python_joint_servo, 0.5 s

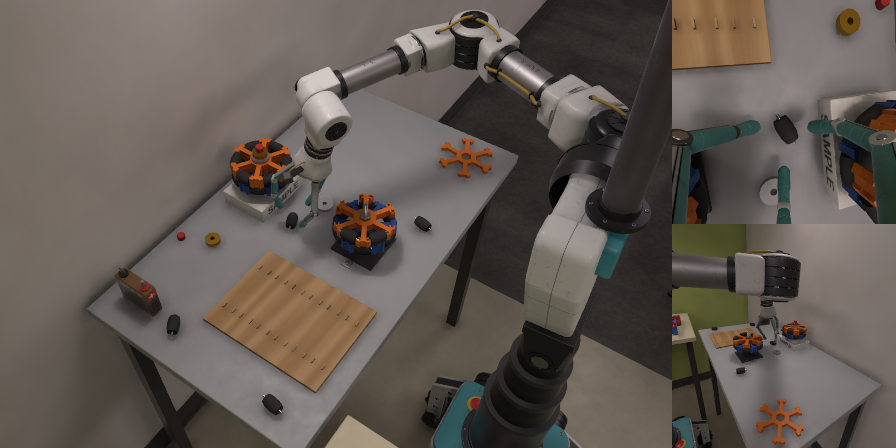R joints 94 32 -96 91 -100 72 -80, 611 -35 854, 24 9 -97, 77 -63 13, 63, tips 0 -38 199, 33 19 200, -33 19 200. Torso joints 305. Base. Camera 15 735 1931, 35 -55 -76, -84 -54 0
arm.servo_j([1.642, 0.556, -1.683, 1.590, -1.751, 1.257, -1.399])
arm.gripper.move(0.063)
arm.move_thumb(0.000, -0.038, 0.199)
arm.move_index(0.033, 0.019, 0.200)
arm.move_middle(-0.033, 0.019, 0.200)
torso.move(0.305)
base.move(0.000, 0.000, 0.000)

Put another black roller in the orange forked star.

arm.servo_j([1.588, 0.530, -1.699, 1.534, -1.785, 1.207, -1.425])
arm.gripper.move(0.042)
arm.move_thumb(0.000, -0.028, 0.199)
arm.move_index(0.024, 0.014, 0.200)
arm.move_middle(-0.023, 0.013, 0.200)
